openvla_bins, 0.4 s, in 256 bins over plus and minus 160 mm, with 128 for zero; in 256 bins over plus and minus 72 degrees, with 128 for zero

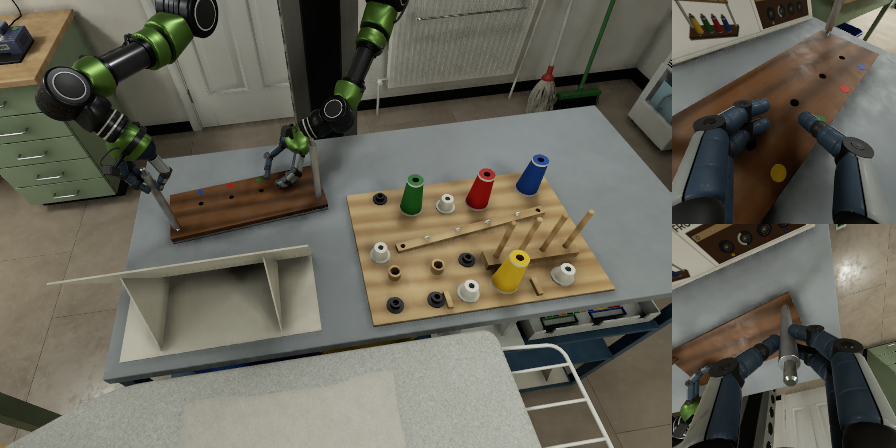R -396 -86 866, 3 60 80, -100 -6 8, 5, tips 0 -11 145, 12 13 145, -12 10 146. L -163 -122 1062, -50 86 0, -80 -46 39, 30, tips 0 24 145, 12 -23 147, -12 -23 147. Base. Camera 813, -4 -60 -80

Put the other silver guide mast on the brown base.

128 130 131 128 128 128 0 128 128 128 128 128 128 128 128 128 128 128 128 128 128 128 70 128 128 128 128 128 128 128 128 128 128 128 128
